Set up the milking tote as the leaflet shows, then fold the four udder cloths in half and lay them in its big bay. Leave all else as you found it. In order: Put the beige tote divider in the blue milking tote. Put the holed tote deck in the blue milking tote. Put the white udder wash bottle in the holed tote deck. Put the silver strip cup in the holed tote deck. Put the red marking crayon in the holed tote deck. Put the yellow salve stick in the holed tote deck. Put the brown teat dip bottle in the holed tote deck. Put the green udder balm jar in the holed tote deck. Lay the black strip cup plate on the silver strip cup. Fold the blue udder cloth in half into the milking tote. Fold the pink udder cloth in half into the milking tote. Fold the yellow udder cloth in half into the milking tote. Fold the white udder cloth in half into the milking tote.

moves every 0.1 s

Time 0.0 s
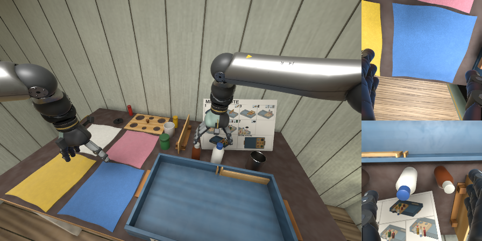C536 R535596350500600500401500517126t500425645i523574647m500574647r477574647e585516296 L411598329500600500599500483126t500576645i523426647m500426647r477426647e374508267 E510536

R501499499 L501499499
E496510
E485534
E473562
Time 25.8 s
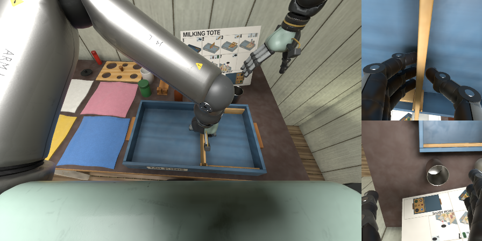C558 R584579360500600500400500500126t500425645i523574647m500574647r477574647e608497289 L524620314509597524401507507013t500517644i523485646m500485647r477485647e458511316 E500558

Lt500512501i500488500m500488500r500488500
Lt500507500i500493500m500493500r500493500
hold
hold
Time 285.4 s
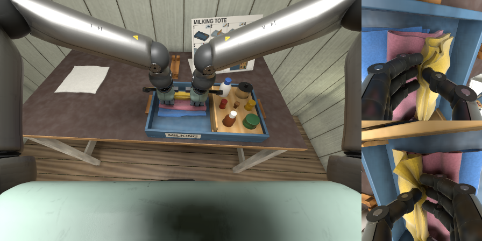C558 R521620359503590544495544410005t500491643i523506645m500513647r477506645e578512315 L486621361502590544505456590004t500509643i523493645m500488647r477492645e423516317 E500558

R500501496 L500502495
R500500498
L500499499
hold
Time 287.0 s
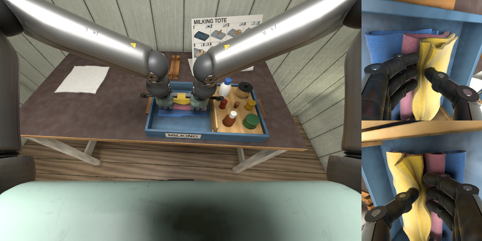C558 R521621354503588547495547412009t500486645i523512647m500513647r477512646e577511315 L485621355502588547505453588009t500514645i523487647m500487647r477488647e423514316 E500558

R500497497t500497500i500502500m500501499r500502500 L500497496t500503500i500498500m500499500r500498500
R500497497t500496500i500504500m500504500r500504500 L500497497t500504500i500496500m500496500r500496500
R500497496t500499500i500502500m500501501r500501500 L500496497t500501500i500499500m500499500r500499500
R500497496t500496500i500505500m500505501r500505500 L500496496t500504500i500495500m500495500r500495500
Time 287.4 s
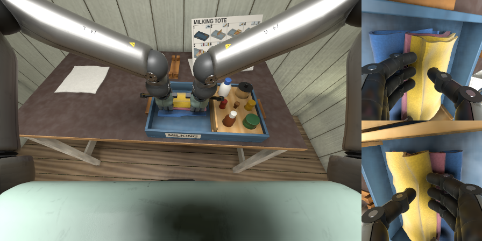C558 R521620353503588547495547412016t500483645i523516647m500516647r477516647e577510315 L485619354502588547505453588016t500518645i523484647m500484647r477484647e423514316 E500558

R500496496t500498500i500502500m500501500r500502500 L501496496t500502500i500499500m500499500r500499500
R499494494499500500500t500495500i500504500m500504500r500505500 L500494494499500500500t500505500i500496500m500496500r500496500
R499491491498500500500t500499500i500501500m500501500r500501500 L499491491498500500500t500501500i500499500m500499500r500499500
R499489489498500500500t500496500i500504500m500504500r500504500 L499489489497500500500t500504500i500496500m500496500r500496500
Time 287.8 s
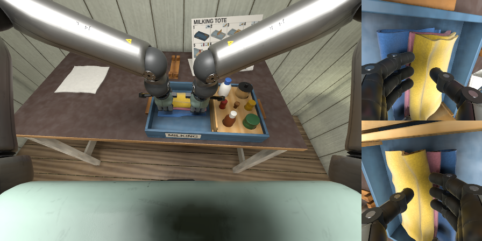C558 R521617350502589546495546411022t500479645i523519647m500519647r477520647e577509313 L485617351503589546505454589022t500521645i523481647m500481647r477481647e422512315 E500558

R499489489497500500500t500499500i500501500m500501500r500501500 L499489489497500500500t500501500i500499500m500499500r500499500
R500491492t500495500i500504500m500505500r500504500 L500491491t500504500i500496500m500496500r500496500
R501494495498500500500t500493500i500507500m500507500r500507500 L500494494499500500500t500507500i500493500m500493500r500493500
R500497497t500490500i500510500m500510500r500510500 L500497497t500510500i500490500m500490500r500490500
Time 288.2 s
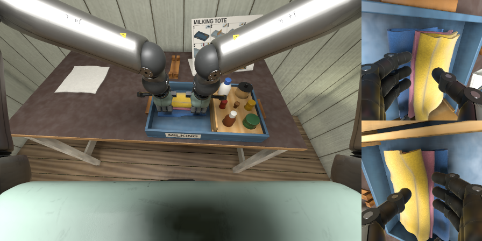C558 R521614347502590543495543410033t500474645i523524647m500525647r477525647e579506312 L485614349503590543505457590032t500526645i523476647m500476647r477476647e421510314 E500558

R500498499
L500499499
hold
L500498499499500500500
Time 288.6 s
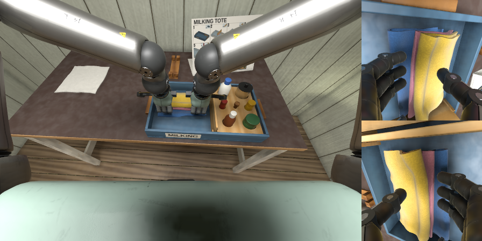C558 R521614347502590543495543410045t500468645i523531647m500531647r477531647e579506312 L485613348503590543505457590045t500532645i523469647m500469647r477469647e421509314 E500558

R498495500498500500500t500499500i500501500m500501500r500501500 L497495501497500500500t500501500i500499500m500499500r500499500
R494490502496500500500t500499500 L494490503496500500500t500501500
R490484504493500500500t500497500i500503500m500502500r500502500 L488484506493500501500t500503500i500497500m500498500r500497500
R487480506490500500500t500499500i500501500m500501500r500501500 L483479508490500501500t500501500i500499500m500499500r500499500
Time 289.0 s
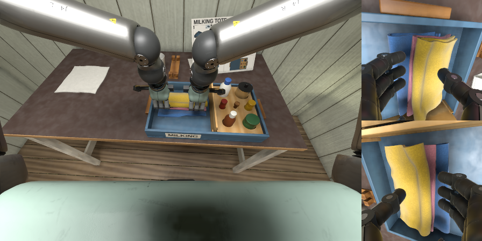C558 R518609349502594535495535407048t500467645i523532647m500532647r477532647e578504311 L481608351502594535505465594047t500533645i523468647m500468647r477468647e417508312 E500558

R482481508489499500500t500496500i500503500m500503500r500503500e488494499 L478480509489500500500t500504500i500497500m500497500r500497500
R477486509490499501500t500499500i500501500m500501500r500501500e480497502 L476486509489500500500t500501500i500499500m500499500r500499500e485496491
R474490509491500501500t500496500i500504500m500504500r500503500 L474491510490500501500t500504500i500496500m500496500r500496500
R474494509492500500500t500499500i500501500m500501500r500501500 L474494510492500501500t500501500i500499500m500499500r500499500
